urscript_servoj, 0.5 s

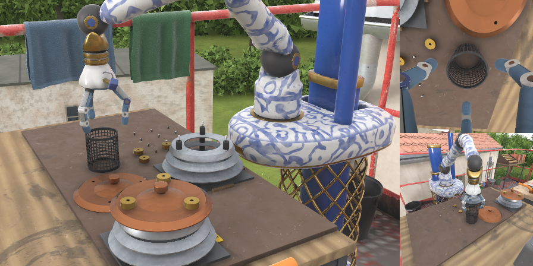R joints -20 42 -42 81 29 68 0, 589 -51 941, -1 0 -100, 91 -42 -1, 101, tips 0 -59 147, 50 29 147, -51 30 147. Torso joints 495. Base. Camera 955 1092 1361, -46 -81 -36, -87 50 0
servoj([-0.3534, 0.7374, -0.7245, 1.4117, 0.5027, 1.1880, 0.0025])
rq_move(73)
set_thumb([0.000, -0.059, 0.147])
set_index([0.050, 0.029, 0.147])
set_middle([-0.051, 0.030, 0.147])
set_torso([0.495])
set_base([0.000, 0.000, 0.0000])

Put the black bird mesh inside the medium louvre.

servoj([-0.3502, 0.7439, -0.7174, 1.4248, 0.5089, 1.1605, -0.0097])
rq_move(72)
set_middle([-0.050, 0.029, 0.146])
set_base([0.000, 0.000, -0.0001])
